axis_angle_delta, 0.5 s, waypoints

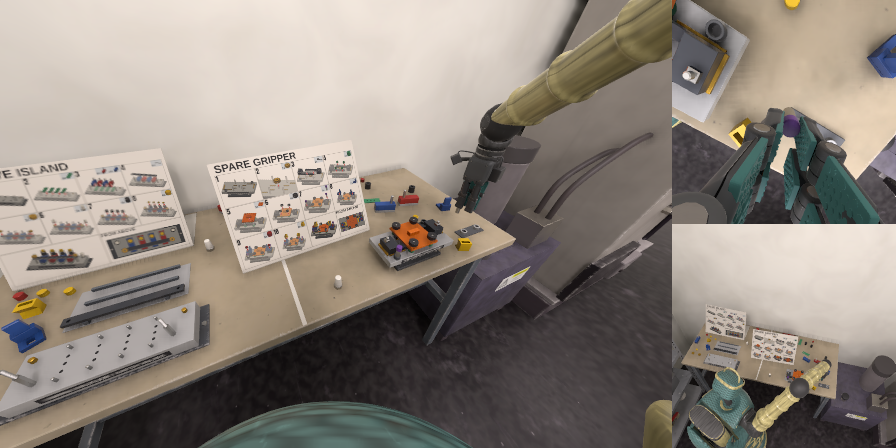R 710 -391 126, 1 -1 -100, 64 -77 1, 13. Base. Camera 136 1 502, 78 1 -63, 1 -100 0

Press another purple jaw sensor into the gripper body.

position: -1.7 10.1 -0.3; rotation: 0.12 0.00 -0.99 4.8; gripper: 0.0
base: 0.0 0.0 0.0
